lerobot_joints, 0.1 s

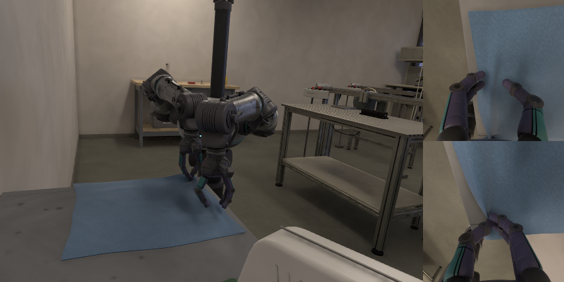R joints 119 -19 57 51 -40 -79 104, 349 93 924, -1 1 -100, 68 -73 -1, 0, tips 0 -4 97, 8 0 98, -8 2 98. L joints 112 12 35 32 -39 -87 138, 468 214 928, -1 5 -100, 65 -76 -5, 22, tips 0 17 94, 8 -16 99, -8 -16 98. Torso joints 242. Camera 988 417 1193, -89 -38 -24, -40 91 6
{"right_j1.pos": 119.3, "right_j2.pos": -19.4, "right_j3.pos": 57.0, "right_j4.pos": 51.5, "right_j5.pos": -40.0, "right_j6.pos": -79.1, "right_j7.pos": 104.1, "right_grip.pos": 0, "right_thumb_x.pos": 0.0, "right_thumb_y.pos": -4.1, "right_thumb_z.pos": 96.9, "right_index_x.pos": 7.6, "right_index_y.pos": 0.2, "right_index_z.pos": 97.8, "right_middle_x.pos": -7.6, "right_middle_y.pos": 1.9, "right_middle_z.pos": 98.2, "left_j1.pos": 112.0, "left_j2.pos": 11.5, "left_j3.pos": 35.0, "left_j4.pos": 31.8, "left_j5.pos": -39.4, "left_j6.pos": -87.2, "left_j7.pos": 138.3, "left_grip.pos": 27, "left_thumb_x.pos": 0.0, "left_thumb_y.pos": 17.3, "left_thumb_z.pos": 94.5, "left_index_x.pos": 7.6, "left_index_y.pos": -16.2, "left_index_z.pos": 98.5, "left_middle_x.pos": -7.6, "left_middle_y.pos": -16.0, "left_middle_z.pos": 98.4, "t1.pos": 242.2}

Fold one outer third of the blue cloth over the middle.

{"right_j1.pos": 119.3, "right_j2.pos": -19.4, "right_j3.pos": 57.0, "right_j4.pos": 51.5, "right_j5.pos": -40.0, "right_j6.pos": -79.1, "right_j7.pos": 104.2, "right_grip.pos": 0, "right_thumb_x.pos": 0.0, "right_thumb_y.pos": 12.3, "right_thumb_z.pos": 87.7, "right_index_x.pos": 7.6, "right_index_y.pos": -13.0, "right_index_z.pos": 90.5, "right_middle_x.pos": -7.6, "right_middle_y.pos": -12.7, "right_middle_z.pos": 90.4, "left_j1.pos": 110.8, "left_j2.pos": 11.0, "left_j3.pos": 35.1, "left_j4.pos": 29.3, "left_j5.pos": -38.2, "left_j6.pos": -90.4, "left_j7.pos": 139.1, "left_grip.pos": 35, "left_thumb_x.pos": 0.0, "left_thumb_y.pos": 20.3, "left_thumb_z.pos": 94.5, "left_index_x.pos": 7.6, "left_index_y.pos": -20.2, "left_index_z.pos": 97.5, "left_middle_x.pos": -7.6, "left_middle_y.pos": -19.8, "left_middle_z.pos": 98.2, "t1.pos": 242.2}
